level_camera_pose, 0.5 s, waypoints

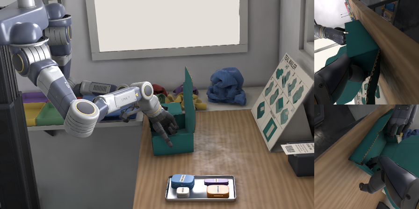R 5 757 1636, 45 80 -40, 13 39 91, 52, tips 15 14 124, 24 80 126, 6 80 125, -10 40 69, -21 39 60. L 14 763 1877, 91 41 8, -9 0 100, 0, tips 14 -40 123, 22 -51 124, 6 -52 125, -10 -43 56, -22 -42 51. Base. Camera 810, -2 34 94, 100 6 0
R501689659545580460513539591052t500500500i500500500m500500500r500500500l500500500 L503691719591541508491500600000t500500500i500500500m500500500r500500500l500500500 B500500500

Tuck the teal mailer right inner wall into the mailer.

R501689659545580459513539591050i500498500m500499500r500500497 L504692719592537508492499600000t507462477i497519490m499519488l501500500
